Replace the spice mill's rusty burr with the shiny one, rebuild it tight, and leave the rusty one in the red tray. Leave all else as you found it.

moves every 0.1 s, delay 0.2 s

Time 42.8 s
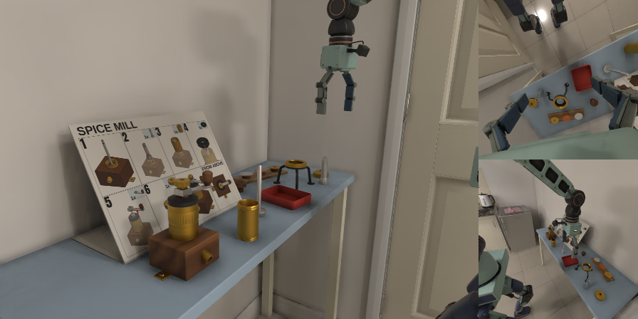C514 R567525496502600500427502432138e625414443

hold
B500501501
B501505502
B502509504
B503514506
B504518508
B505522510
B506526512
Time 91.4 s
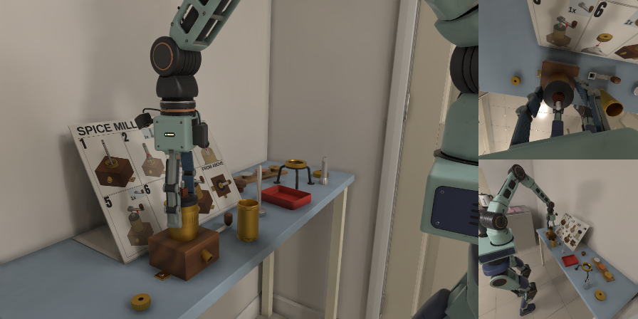C514 R474564406499600498518502598074e529437374

hold
R501500500
hold
R501500500500498500500
R501500500500486500500
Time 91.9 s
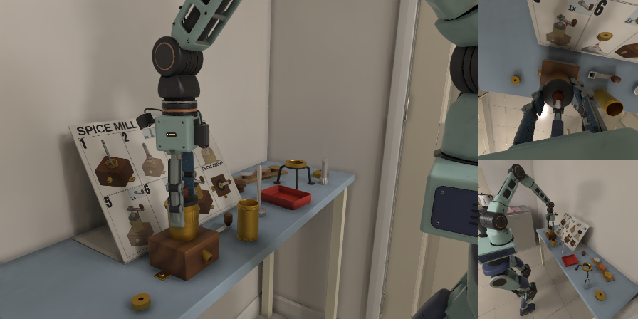C514 R475564406498600498518502598057e530437374

R501500500500472500500
R500500501500459500500
R500500501500451500500
R500500501500448500500
R500500500500447500500e505496521
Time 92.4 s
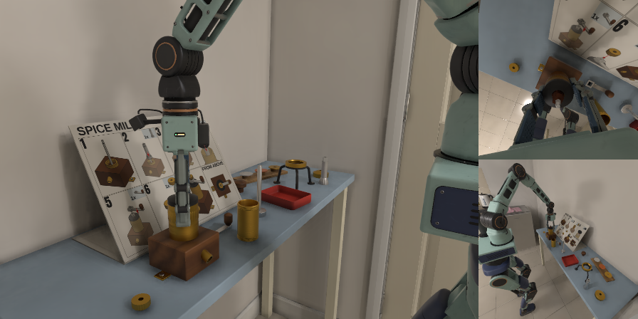C514 R474564407499600498479502598057e531436377

R500500500500446500500
R501500500500447500500
R501500500500448500500
R501500500500447500500
R501500500500447500500
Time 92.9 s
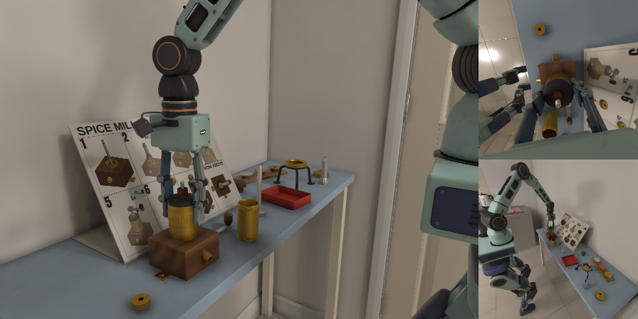C514 R472563407501600498406502535057e533434388

R501500500499447500500
R501500500499447500500
R501500500500447500500
R502500500500447500500
R502500500500447499500
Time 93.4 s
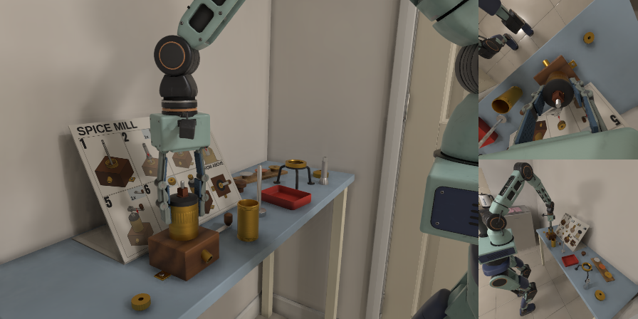C514 R470563406502600500421502438057e535434397

R502500500500448499500
R502500500500447499500
R502500501500448499500
R502500501500448499500e504507521
R502500501500448499500
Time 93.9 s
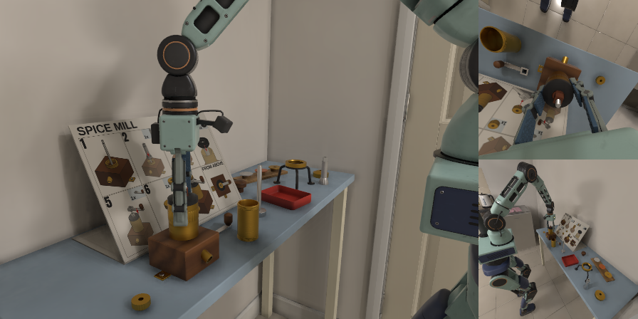C514 R470563403500600502512502401057e537435407

R501500501500447499500
R501500501500447499500
R501500501500448500500
R501500501500448500500
R501500501500448500500
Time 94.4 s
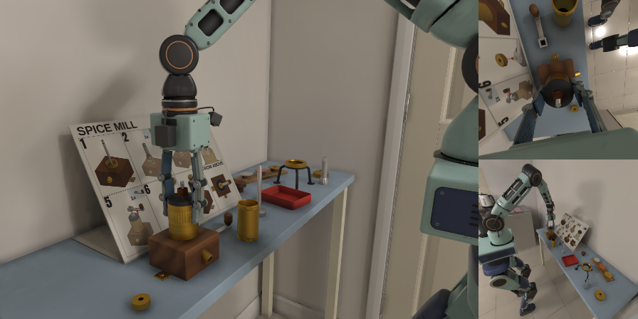C514 R473563402499600502590502457057e539439417

R501500501500447500500
R501500501500447500500
R500500501500447500500e503513520
R500499501500447500500
R500499501500447500500
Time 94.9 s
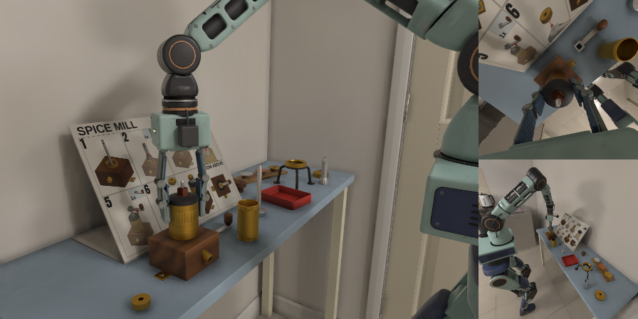C514 R475563404498600500584502554057e541444426

R500499501500449500500
R500499501500458500500
R500499501500471500500
R500499501500484500500
hold
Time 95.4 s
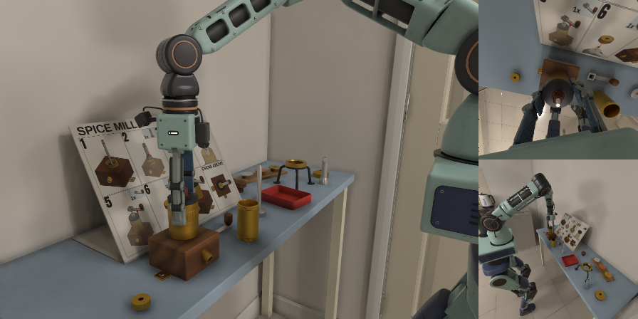C514 R475563406498600498506502600057e542451435

hold
R500500500500500500500
hold
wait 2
R500500500500501500514
R500500500500501500511
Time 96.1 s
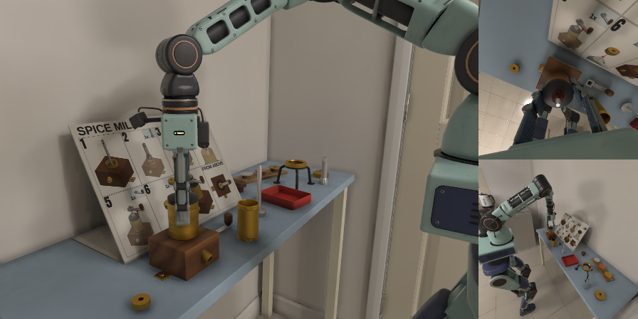C514 R474563406499600498490502600057e543452436

R500500500500500500500
hold
R500500500500501500500
R501500500500512500500
R501500500500525500500
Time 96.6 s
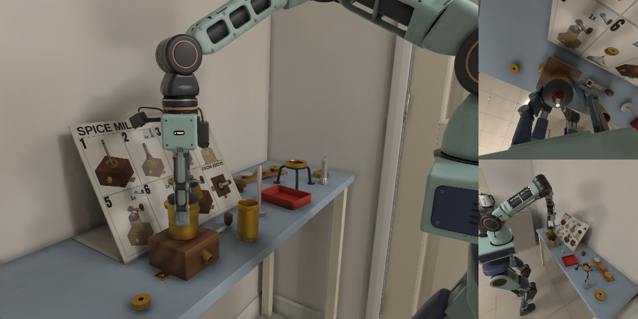C514 R474563406499600498491502600068e543451436

R500500500500537500500
R500500500500547500500
R500500500500552500500
R500499500500553500500
R499499501500553500500
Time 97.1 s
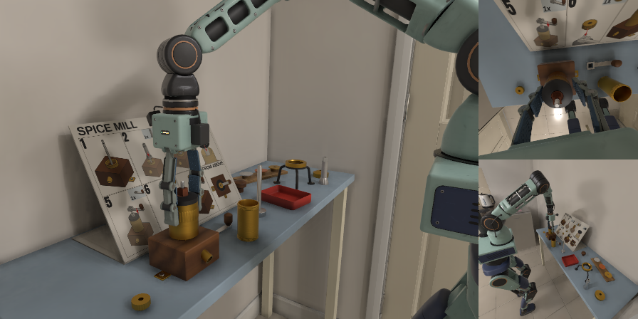C514 R475563405498600499553502585068e542447431

R499500500500553500500e497491486
R500500499500553500500
R501500500500553500500
R501500500500553500500
R500500500500553500500
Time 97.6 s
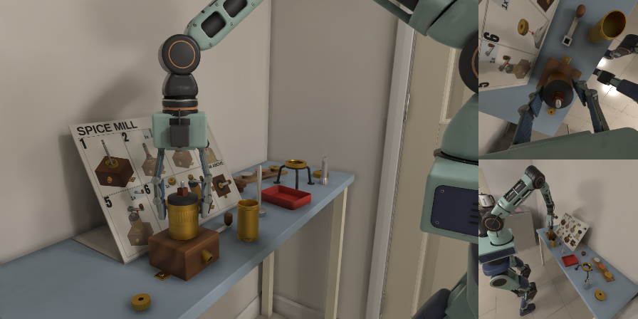C514 R474563403498600501600502500068e540441422

R500500500500552500500
R500500500500552500500
R500500499500553500500
R500500500500553499500
R500500500500552500500
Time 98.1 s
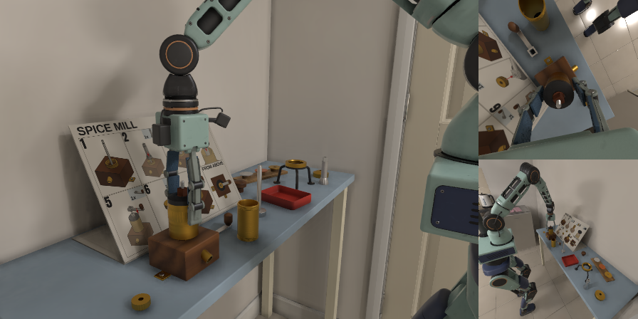C514 R472563403500600502552502415068e538436412

R499500500500552500500
R500499500500552500500
R500500500500552500500
R501500500500553500500
R500500500500552500500
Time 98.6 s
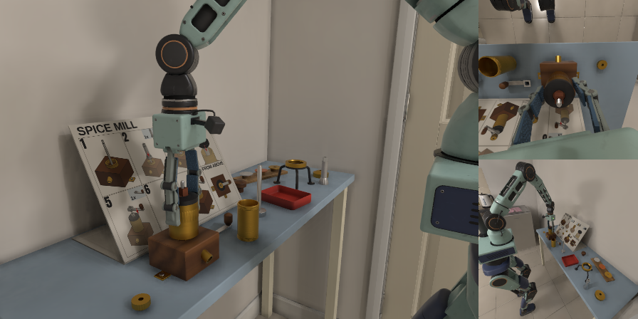C514 R470563405502600501455502411068e536434402

R500500500500552500500e497499486
R500500500500552500500
R500500500500553500500
R500500499500552500500
R500500500500553500500
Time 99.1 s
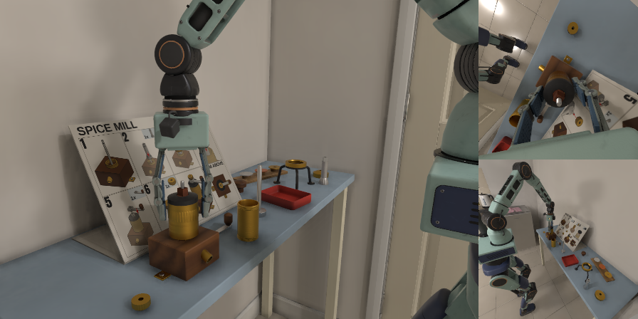C514 R471563407502600498400501491068e534433393

R501500500500554499500
R500500500501552499500
R499500500501552500500
R500500500500553500500
R501500500500552500500
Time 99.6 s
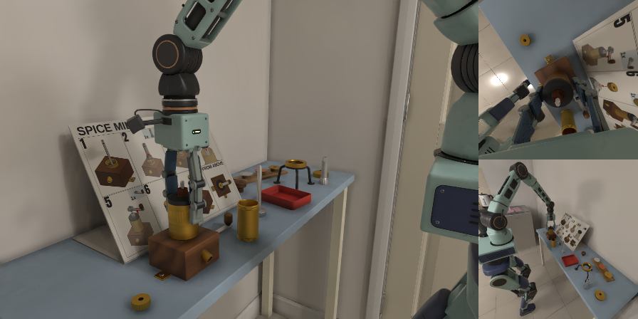C514 R473563407500600498440502580068e532434383

R500500500501543500500
R500500500501532500500
R500501500500518500500
hold
hold
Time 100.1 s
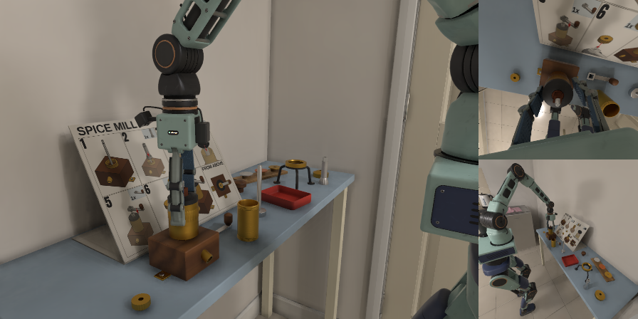C514 R475563406498600499516501599068e530436374

R500500500500500500480
hold
hold
hold
hold
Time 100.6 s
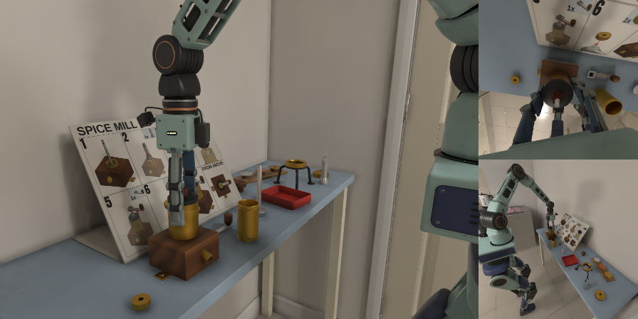C514 R475563406498600498518502598058e530436373

hold
R500500501500499500500
R500500501500489500500
R500499501500475500500
R500499501500462500500
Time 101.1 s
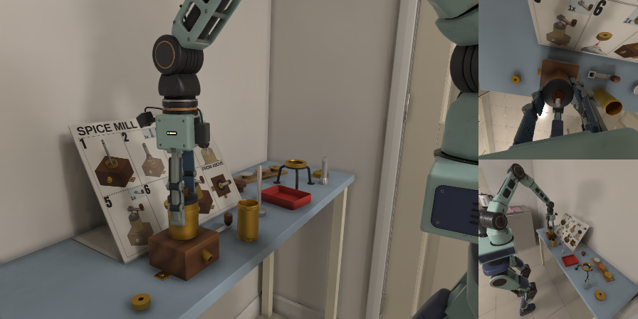C514 R475563406499600498515502599057e530436373

R500500501500453500500e505495519
R500500501500449500500
R500500501500447500500
R500500501500447500500
R500500501500447500500
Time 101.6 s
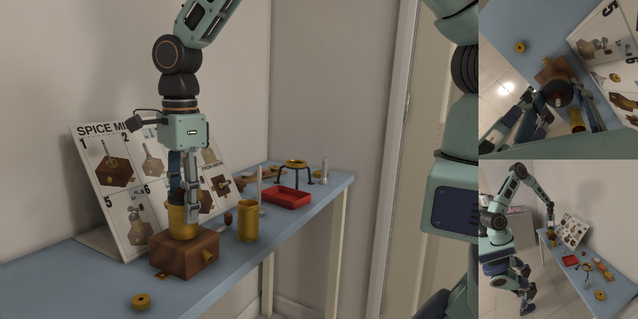C514 R473563407500600498438502578057e532434381

R500500500500447500500
R501499500500447500500
R501499500499446500500
R501500500499447500500
R501500500500447500500
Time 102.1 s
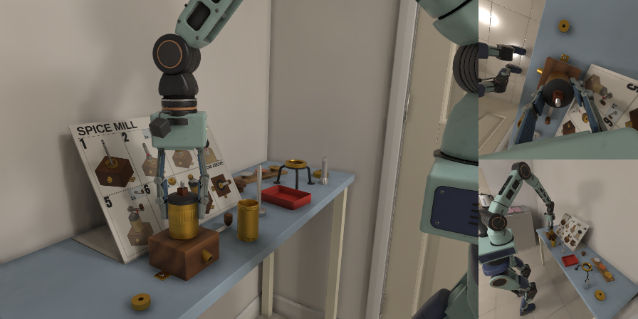C514 R471563407502600499401502489057e534433390

R501500500500448500500
R501500500500447500500
R502500501500447499500
R502500501500448499500e504504522
R502500501500447499500
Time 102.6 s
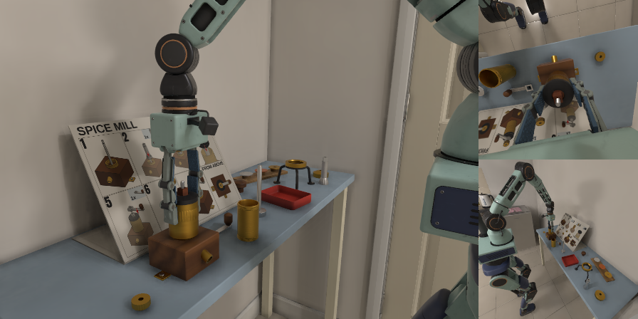C514 R470563404501600501457502410057e536434400

R502500501500447499500
R502499501500447499500
R502499502500447499500
R502499502500448499500
R502499502500446499500
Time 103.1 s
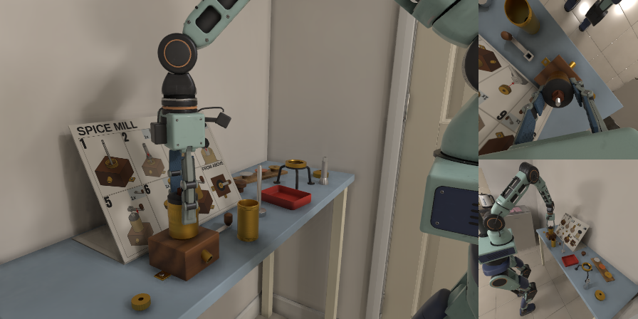C514 R471562402500600502554502416057e538436411

R502499502500447499500
R501499502500447500500
R501499502500447500500
R501499502500448500500
R501499502500447500500
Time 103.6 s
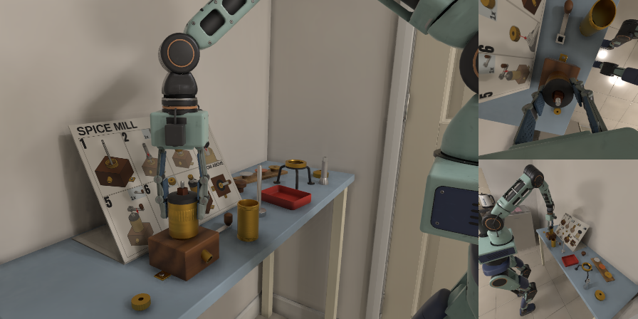C514 R474562403498600501600502503057e540440420

R501499502501447500500
R501499502501447500500e504513519
R500499502500448500500
R500499502500448500500
R500499502500456500500
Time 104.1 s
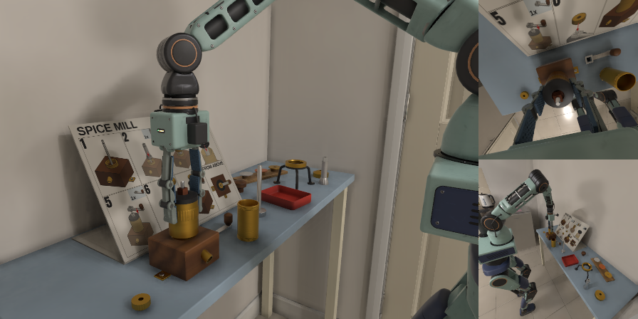C514 R475562405498600499551502586057e542446430

R500500501501467500500
R500498501501482500500
R500496501
hold
hold
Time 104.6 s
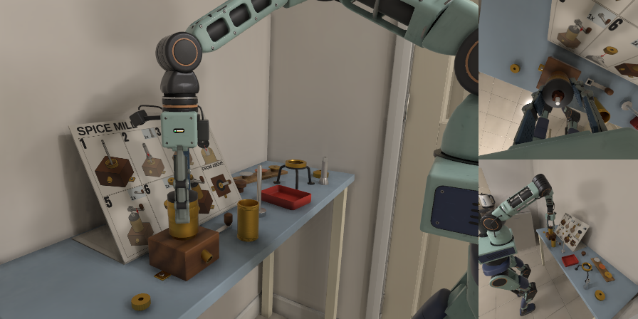C514 R474562406499600498491502600057e543451436

R500492500
R500483500
R501473498500500500500
R501466499
R501462499
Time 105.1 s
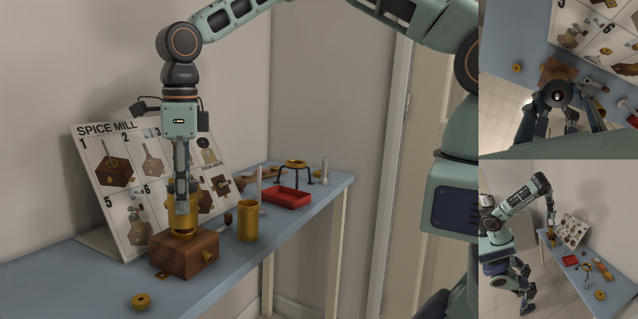C514 R474556407499600498492501600057e544449435

R501461500
R500462500
R500465499500501499500
R495474496500504500500
R489485492500507500500e493500494
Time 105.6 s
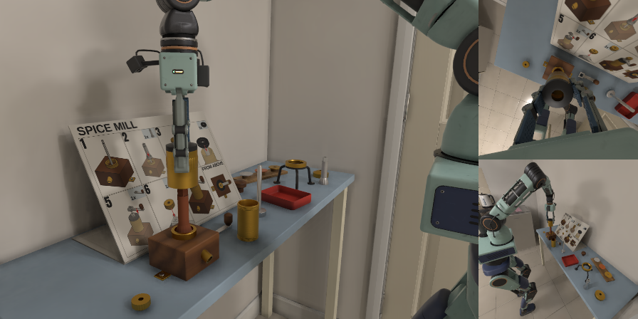C514 R475536406499600498492502600057e551440432

R480498486500511500500
R473511482500514500500
R468521478500517500500
R466527476500519501500
R468533477500519501500
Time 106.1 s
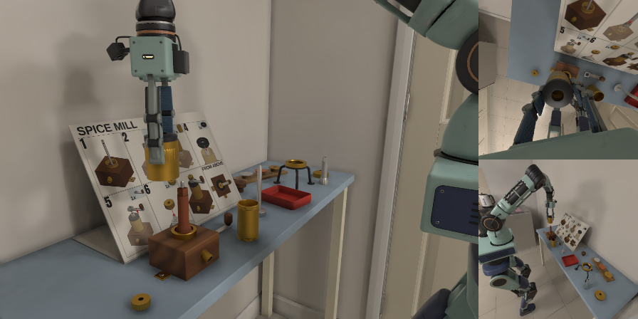C514 R465534399499600498511502599057e544441427

R472537480500519501500
R477542484501519501500
R481545487501520501500
R487547490500520501500
R491548494500518502500e485527495
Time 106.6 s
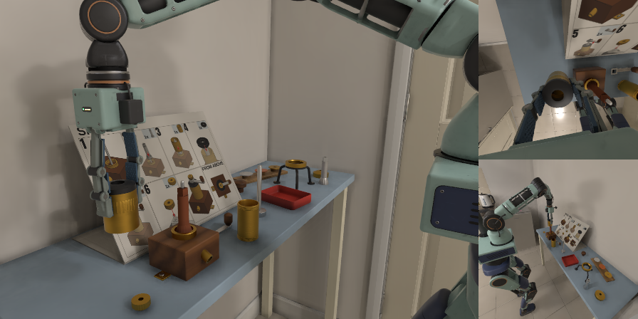C514 R450554387500600499546501589057e526455417

R495542497500513502500e489523498
R499532499500509501500
R501520500
R501512500500501500517
R501505500
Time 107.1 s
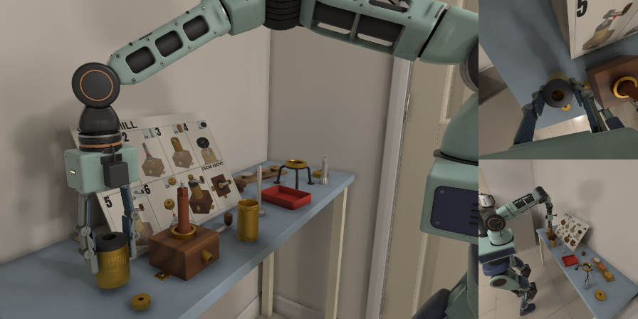C514 R447576384498600500568501574057e518468413

hold
hold
hold
hold
R500489500
R500477500
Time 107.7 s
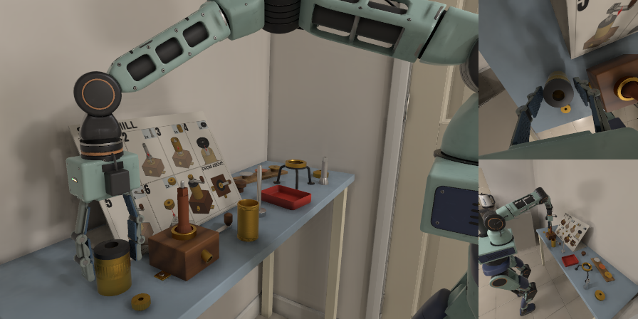C514 R447578384498600500568501573074e517470412

R500468501500501500503
R502464501500502500488
R507460504500507500500
R512457509500512500473
R520460515500514499500
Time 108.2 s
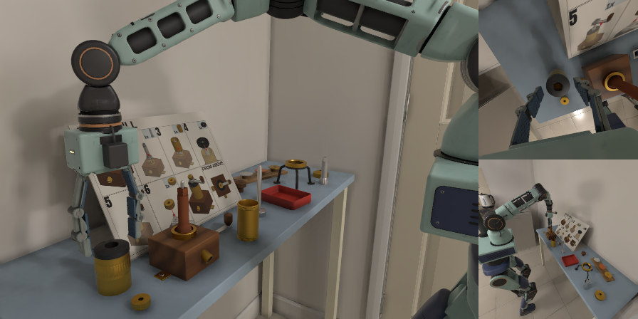C514 R447565384498600500569502572077e520462413

R527466520499515499481
R532471524499515499500
R536474526500515499500e535469514
R535481525500514499500
R532489523500513499500
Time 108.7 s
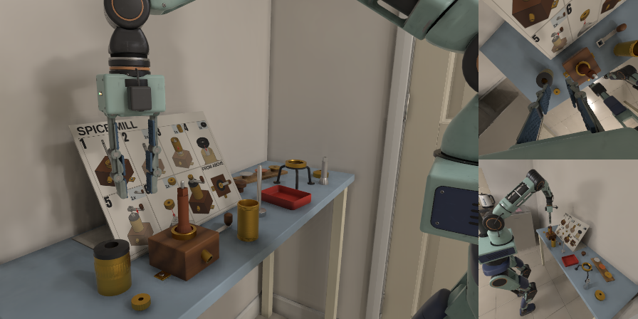C514 R459545393497600500585502552038e535443418

R524499518500510499500
R516509512500507499500
R507522507500504499500
R502530503500502499500
R500532500
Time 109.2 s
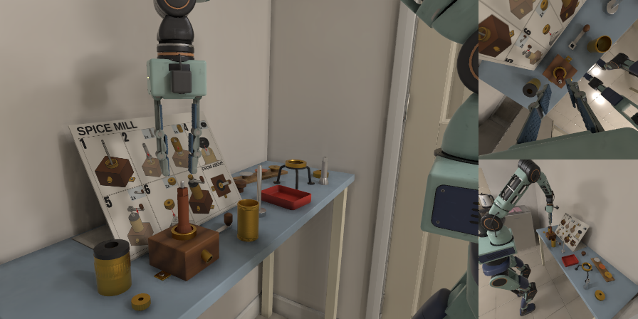C514 R474541403498600501595502532038e548433422

R501530499
R501523499
R500514500
R500506500
hold
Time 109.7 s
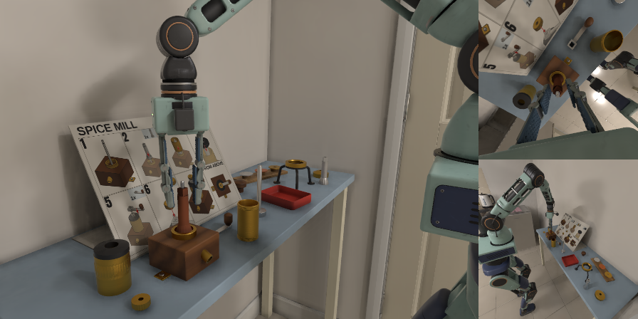C514 R475557403499600501595501531038e543439424

hold
hold
R499499500500500500494
R499498499500500500473
hold
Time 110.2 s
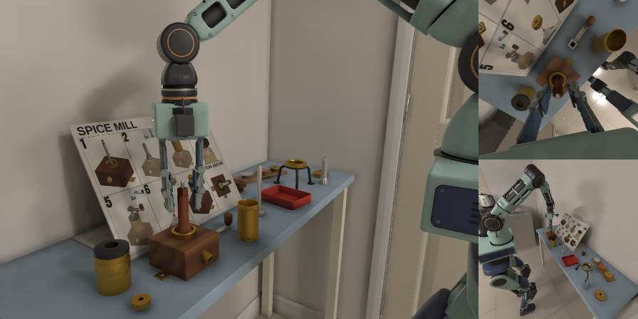C514 R475558403498600501595501531038e542440424

hold
hold
hold
hold
R499499500
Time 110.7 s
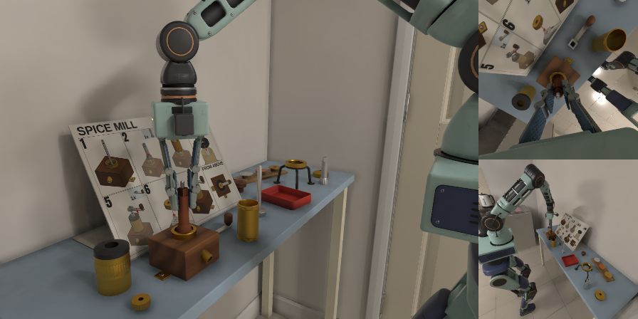C514 R474558403498600501595501531020e542440423

R499492500
R500483500
R500472500
R499465499
R499460500
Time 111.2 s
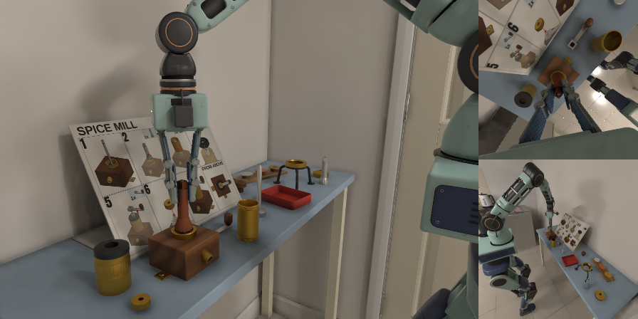C514 R474553403498600501595501531020e543438423

R499458500
R499459500
R499462500e513490496
R502469504500501500500
R508478511500503500500
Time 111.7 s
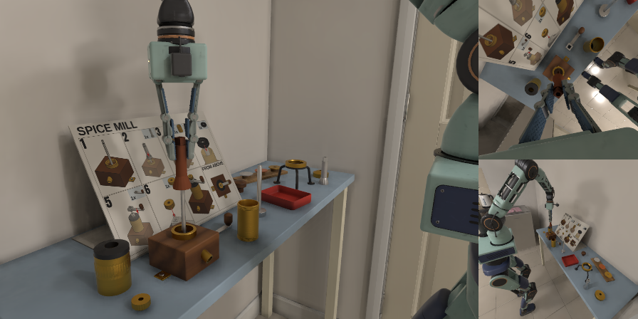C514 R474531403498600501595501531020e551430420

R517486523500504500500
R526493535500505500500
R530499541500506500500
R531503544500506500500
R531506543500506499500
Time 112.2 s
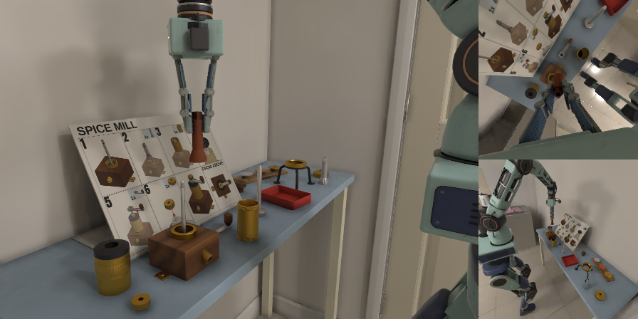C514 R483523415498600501597502524020e562424420

R532506544500507499500
R531506544500507499500
R532507545501506499500e520500510
R531507544501506500500
R530507542500506500500
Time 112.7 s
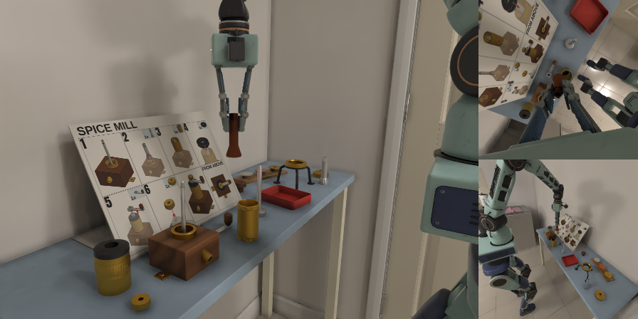C514 R500526439498600501599502512020e575421423

R531507542500506499500
R532508544501506499500
R532508543501507500500
R530508542500507500500
R528513541500506500500
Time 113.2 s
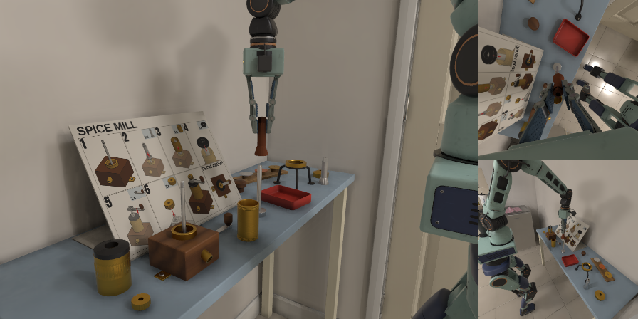C514 R517531463499600501600501500020e584423429

R526520538501506500500
R523528534501506500500
R521536529501506500500
R515542521501506500500
R509542511501506500500
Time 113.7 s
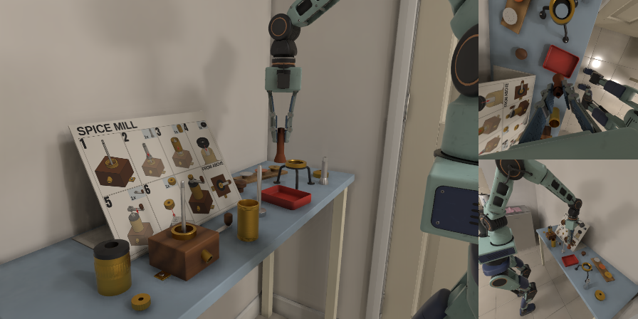C514 R531542484499600501599502488020e590429438

R504533505501504500500
R501521502500502500500
R500509500
R501502500500501500500
hold
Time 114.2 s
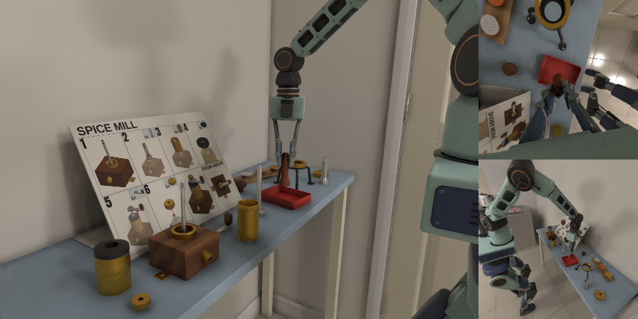C514 R535560489499600501598501480020e588438448

hold
R500509501
R502519503
R502523503e499514511
R501521501
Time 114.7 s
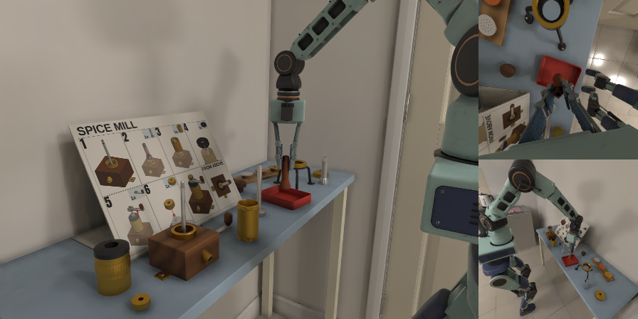C514 R535563489499600501598501480020e588439448

R500516500
R500510500501500500518
R500504500
hold
hold
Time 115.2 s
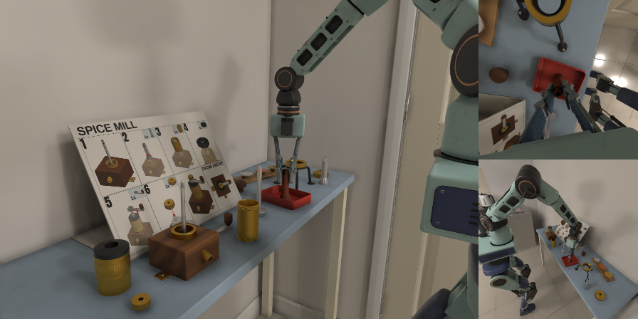C514 R535572490499600502598502480023e587445453

hold
hold
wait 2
R501490500
R501480500
R500473500
